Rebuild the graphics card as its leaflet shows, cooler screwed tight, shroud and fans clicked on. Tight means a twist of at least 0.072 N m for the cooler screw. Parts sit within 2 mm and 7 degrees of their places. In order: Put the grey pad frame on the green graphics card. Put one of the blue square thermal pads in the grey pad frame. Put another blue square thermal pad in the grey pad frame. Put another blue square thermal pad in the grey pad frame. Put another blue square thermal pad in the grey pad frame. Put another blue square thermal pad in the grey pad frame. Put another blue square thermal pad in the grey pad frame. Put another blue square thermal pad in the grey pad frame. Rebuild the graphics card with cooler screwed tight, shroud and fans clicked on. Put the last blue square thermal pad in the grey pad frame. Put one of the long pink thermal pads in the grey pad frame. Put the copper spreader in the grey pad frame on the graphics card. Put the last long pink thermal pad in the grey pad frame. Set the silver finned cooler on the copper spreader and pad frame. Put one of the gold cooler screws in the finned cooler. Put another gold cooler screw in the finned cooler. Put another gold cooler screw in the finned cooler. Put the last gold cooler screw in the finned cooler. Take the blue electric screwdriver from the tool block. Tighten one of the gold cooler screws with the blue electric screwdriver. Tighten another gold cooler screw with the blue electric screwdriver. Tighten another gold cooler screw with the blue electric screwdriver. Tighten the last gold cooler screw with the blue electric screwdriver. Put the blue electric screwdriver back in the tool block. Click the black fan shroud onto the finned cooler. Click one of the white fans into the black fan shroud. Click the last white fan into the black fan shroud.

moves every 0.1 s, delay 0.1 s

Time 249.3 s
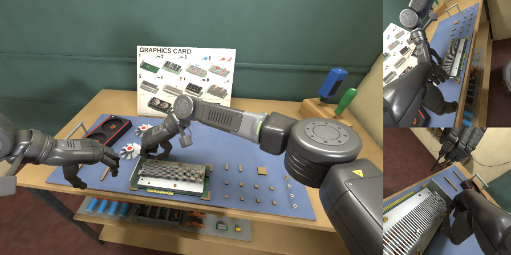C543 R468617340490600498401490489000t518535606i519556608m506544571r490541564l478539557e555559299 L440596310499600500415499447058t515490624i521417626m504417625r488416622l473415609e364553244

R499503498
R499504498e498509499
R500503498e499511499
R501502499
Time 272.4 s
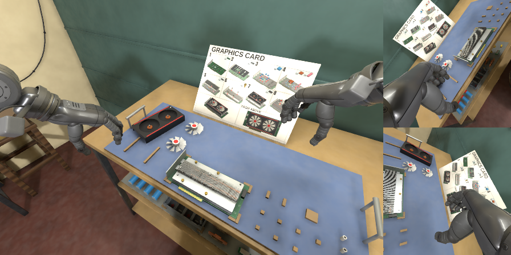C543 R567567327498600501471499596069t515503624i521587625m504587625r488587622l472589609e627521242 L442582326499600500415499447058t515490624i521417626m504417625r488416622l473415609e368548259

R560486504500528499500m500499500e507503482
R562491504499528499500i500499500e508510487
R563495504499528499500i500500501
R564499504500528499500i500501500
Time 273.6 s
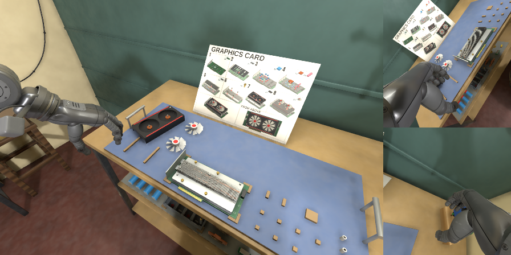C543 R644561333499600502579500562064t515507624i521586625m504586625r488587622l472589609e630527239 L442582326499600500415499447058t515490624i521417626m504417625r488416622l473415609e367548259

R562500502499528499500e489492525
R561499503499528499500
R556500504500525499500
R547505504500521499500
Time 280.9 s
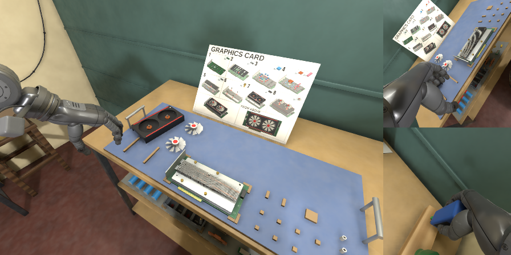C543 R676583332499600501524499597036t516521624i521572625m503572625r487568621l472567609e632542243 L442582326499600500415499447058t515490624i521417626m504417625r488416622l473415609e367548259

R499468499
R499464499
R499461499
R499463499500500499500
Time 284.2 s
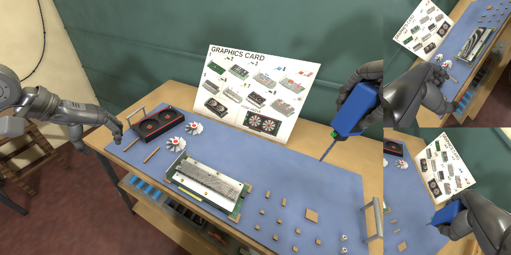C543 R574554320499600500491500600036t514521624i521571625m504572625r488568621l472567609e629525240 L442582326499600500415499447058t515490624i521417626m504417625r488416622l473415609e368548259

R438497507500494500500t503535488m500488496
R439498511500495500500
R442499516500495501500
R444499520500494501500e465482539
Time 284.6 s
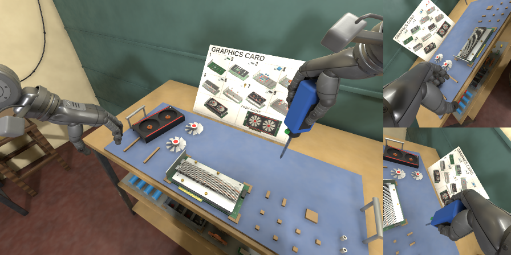C543 R549554324499600499484501599036t515521624i521571625m504572625r488568621l472567609e619516255 L442582326499600500415499447058t515490624i521417626m504417625r488416622l473415609e368548259

R443501515500494501500e463483536
R441505506500494500500e463485532
R445515498501495500500e467492528
R451527497501495500500e470499527
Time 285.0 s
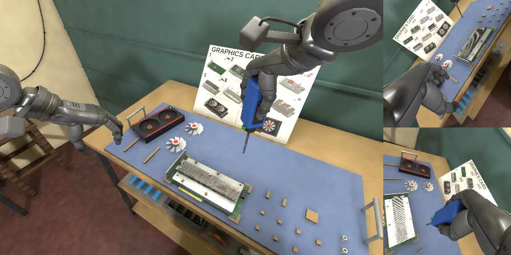C543 R524559328499600499475501597036t515521624i521571625m504572625r488568621l472567609e604510268 L442582325499600500415499447058t515490624i521417626m504417625r488416622l473415609e368548259

R466535497500496501500e480506522
R480535498500497501500e488510517
R493528498e497510510
R499520499e499507506
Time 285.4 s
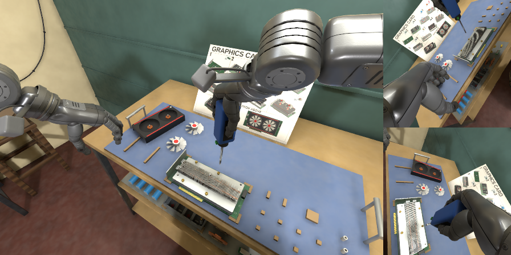C543 R516571328499600499472501596036t515521624i521571625m504572625r488568621l472567609e599513275 L442582325499600500415499447058t515490624i521417626m504417625r488416622l473415609e368548259

R501509499
hold
hold
hold
hold
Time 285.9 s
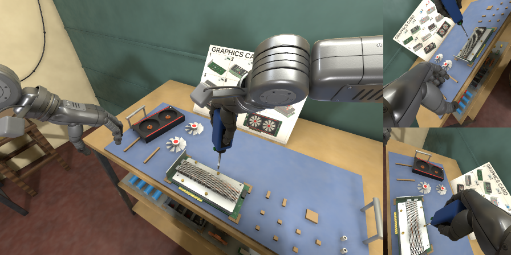C543 R516574328499600499472501596036t515521624i521571625m504572625r488568621l472567609e598514276 L442582326499600500415499447058t515490624i521417626m504417625r488416622l473415609e368548259

hold
R502498499
R503498499
hold
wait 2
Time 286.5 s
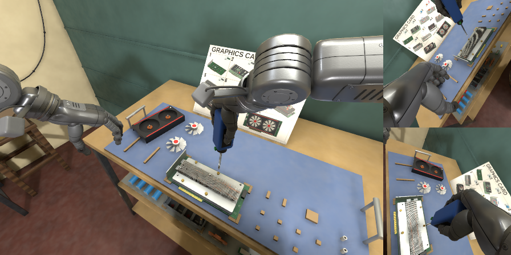C543 R517574328499600499472501596036t515521624i521571625m504572625r488568621l472567609e599515275 L442582326499600500415499447058t515490624i521417626m504417625r488416622l473415609e368548259

R501502499
R501506499
R501509499
R501509499
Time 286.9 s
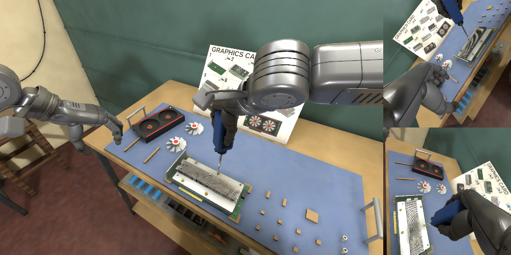C543 R517577328499600499472501596036t515521624i521571625m504572625r488568621l472567609e599516276 L442582326499600500415499447058t515490624i521417626m504417625r488416622l473415609e368548259

R501508499
R501506498
R501503499
R501501499
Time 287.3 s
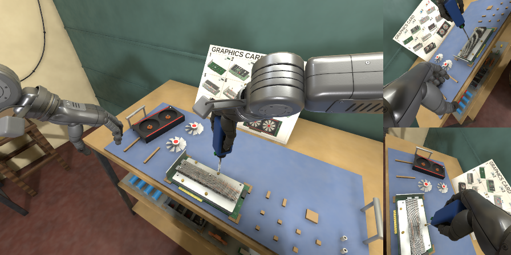C543 R517580328499600499472500596036t515521624i521571625m504572625r488568621l472567609e599517277 L442582326499600500415499447058t515490624i521417626m504417625r488416622l473415609e368548259

R501500499t504536488r501496499
hold
hold
hold
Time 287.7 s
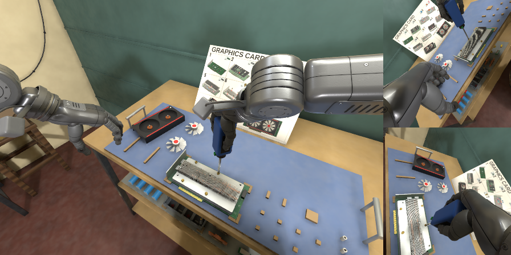C543 R517580328499600499472501596036t516521624i521571625m504572625r488568621l472567609e599517277 L442582326499600500415499447058t515490624i521417626m504417625r488416622l473415609e368548259

hold
R501501499
R501502499
R501503498
R501504498
hold
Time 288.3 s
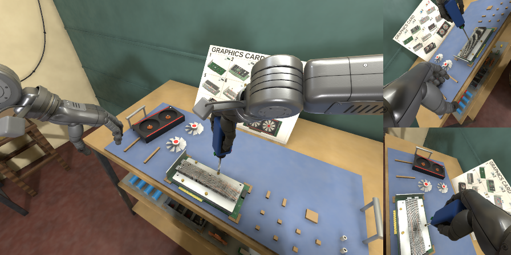C543 R517580328499600499472500596036t516521624i521571625m504572625r488568621l472567609e599518277 L442582326499600500415499447058t515490624i521417626m504417625r488416622l473415609e368548260

R501504499
R501505499
hold
hold
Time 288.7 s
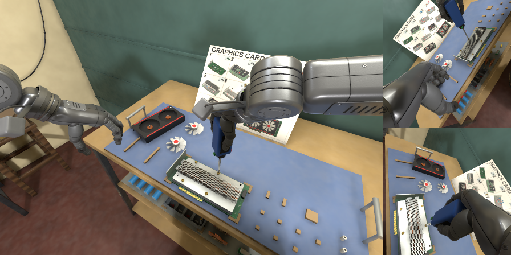C543 R517580328499600500472500596036t516521624i521571625m504572625r488568621l472567609e599518278 L442582326499600500415499447058t515490624i521417626m504417625r488416622l473415609e368548260

hold
R502505499499501500500
hold
Rt502536487m501488496r500497500
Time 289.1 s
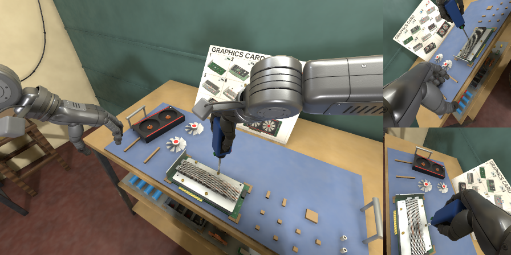C543 R517580328498600499472500596036t516521624i521571625m504572625r488568621l472567609e599518278 L442582326499600500415499447058t515490624i521417626m504417625r488416622l473415609e368548260

hold
hold
hold
hold
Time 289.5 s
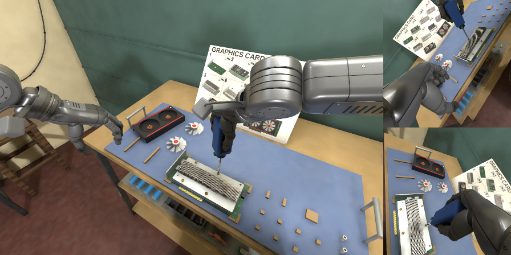C543 R517580328498600499473500596036t515521624i521571625m504572625r488568622l472567609e599518278 L442582326499600500415499447058t515490624i521417626m504417625r488416622l473415609e368548260

R501505498500501500500
hold
hold
Rr501496499
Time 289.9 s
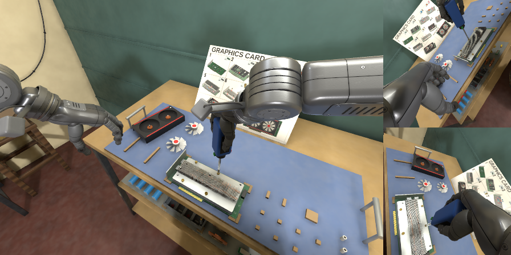C543 R517580328498600500473500596036t515521624i521571625m504572625r488568622l472567609e599518278 L442582326499600500415499447058t515490624i521417626m504417625r488416622l473415609e368548260

R502505499
hold
hold
hold
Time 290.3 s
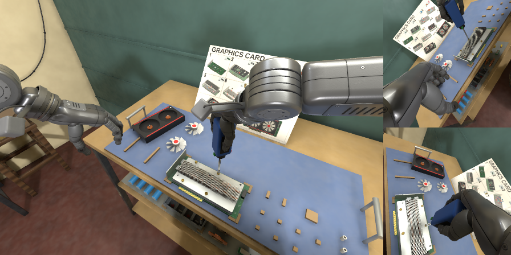C543 R517581328498600500473500596036t515521624i521571625m504572625r488568621l472567609e599518278 L442582326499600500415499447058t515490624i521417626m504417625r488416622l473415609e368548260

hold
R502505499499501500500
hold
hold
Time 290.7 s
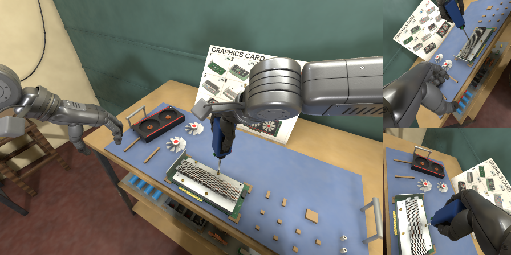C543 R517581328498600499474500597036t515521624i521571625m504572625r488568621l472567609e599518278 L442582326499600500415499447058t515490624i521417626m504417625r488416622l473415609e368548260

hold
hold
R501505498
hold
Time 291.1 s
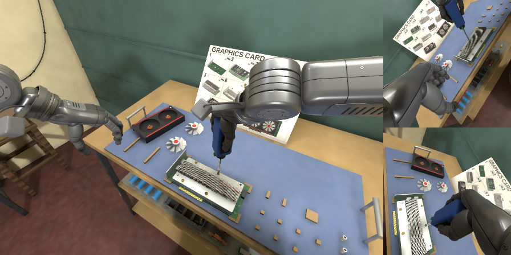C543 R517581328498600499474500597036t515521624i521571625m504572625r488568621l472567609e599518278 L442582326499600500415499447058t515490624i521417626m504417625r488416622l473415609e368548260

R501505498500501500500
hold
R502505499
hold
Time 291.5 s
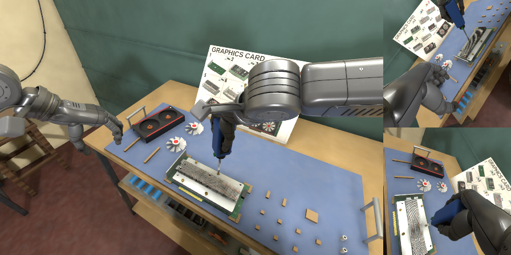C543 R517581328498600500475500597036t515521624i521571625m504572625r488568621l472567609e599518278 L442582326499600500415499447058t515490624i521417626m504417625r488416622l473415609e368548260

hold
hold
R501505499
hold
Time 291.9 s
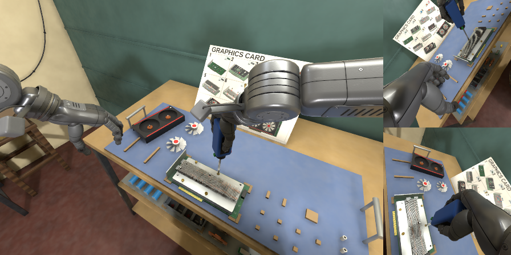C543 R517581328498600500475500597036t513521624i521571625m505572625r488569622l472567609e599518278 L442582326499600500415499447058t515490624i521417626m504417625r488416622l473415609e368548260

R501505499499501500500
R501498499500500500500
Rt510536488i498482494
Rt514536488
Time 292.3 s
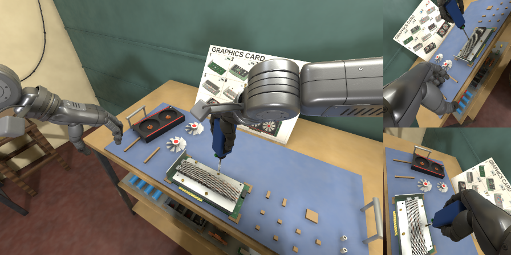C543 R517581328498600500474500597036t511520624i522570625m505573625r488568622l472567609e599518278 L442582326499600500415499447058t515490624i521417626m504417625r488416622l473415609e368548259

hold
Rt506536488i499479494r501496499
hold
R501497500t501535487
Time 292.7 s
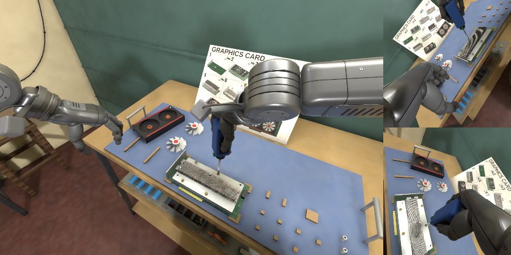C543 R517581328498600499475500597036t518521624i521572626m505572625r488565621l472567609e599518278 L442582326499600500415499447058t515490624i521417626m504417625r488416622l473415609e368548259

R501496499500499500500
hold
R501496499501498500500t500535488i499477493
R501496499
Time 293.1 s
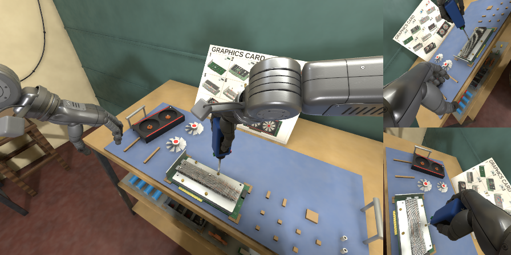C543 R517580328499600500473500596036t518521624i520572626m505572625r488565621l472567609e599518277 L442582326499600500415499447058t515490624i521417626m504417625r488416622l473415609e368548259

R501496499500498500500
R501496499500498500500
Rt499535488i500477493
hold
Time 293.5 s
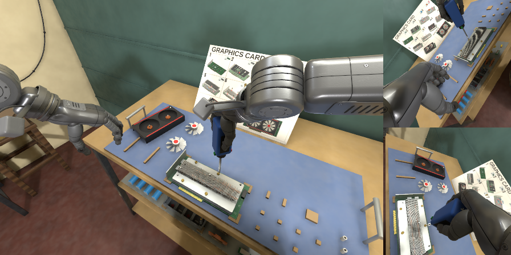C543 R517580328499600500471500596036t517521624i520572625m505572625r488566621l472567609e599518277 L442582326499600500415499447058t515490624i521417626m504417625r488416622l473415609e368548259

hold
hold
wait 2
R500498498
hold
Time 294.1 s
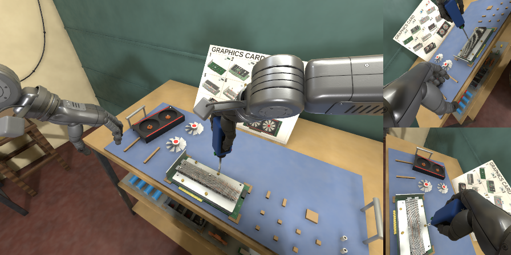C543 R517580328499600500471500596036t516521624i521572625m505572625r488566621l472567609e599518277 L442582326499600500415499447058t515490624i521417626m504417625r488416622l473415609e368548259

hold
hold
R501494499
R500489500
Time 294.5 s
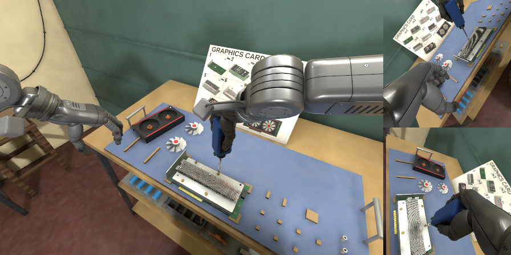C543 R517579328499600500471500596036t516521624i521572625m505572625r488566621l472567609e599518277 L442582326499600500415499447058t515490624i521417626m504417625r488416622l473415609e368548259

R495483503
R487481506
R476485513
R467491518t500535487e465494517
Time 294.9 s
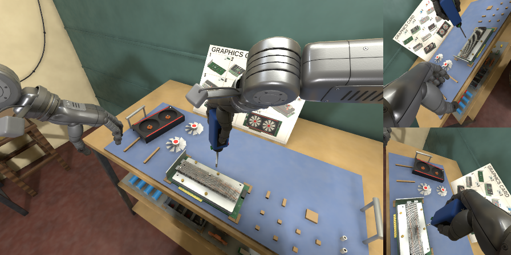C543 R510573332499600500471500596036t516521624i521572625m505572625r488566621l472567609e594516279 L442582326499600500415499447058t515490624i521417626m504417625r488416622l473415609e368548259

R466497519e465497517
R472498516500501500500e469499514
R483501510e479502510
R492502505
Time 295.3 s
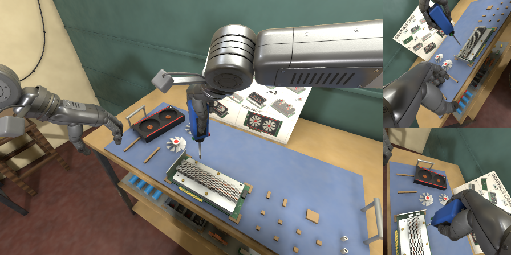C543 R500573337499600499472501596036t515521624i521571625m505572625r487566621l472567609e583515284 L442582325499600500415499447058t515490624i521417626m504417625r488416622l473415609e368548259

R498502501
hold
hold
R500498499
hold
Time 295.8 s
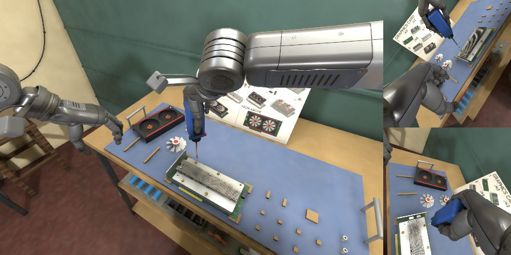C543 R499574338499600499472500596036t515521624i521571625m505572625r487566621l472567609e581515285 L442582325499600500415499447058t515490624i521417626m504417625r488416622l473415609e368548259

R501500499500500501500
R502503500500500502500
R502506500500500503500
R502508500
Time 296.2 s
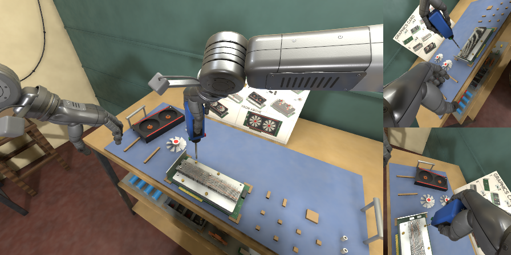C543 R499576339497600499472500596036t515521624i521571625m505572625r487566621l472567609e583517286 L442582325499600500415499447058t515490624i521417626m504417625r488416622l473415609e368548259

R501507499
R501506499
R500503499
R501502498
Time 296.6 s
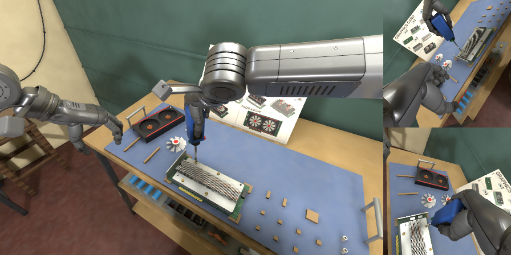C543 R499579339496600499472500596036t514521624i521571625m505572625r487566621l472567609e583519286 L442582325499600500415499447058t515490624i521417626m504417625r488416622l473415609e368548259

hold
hold
hold
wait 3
R501501499
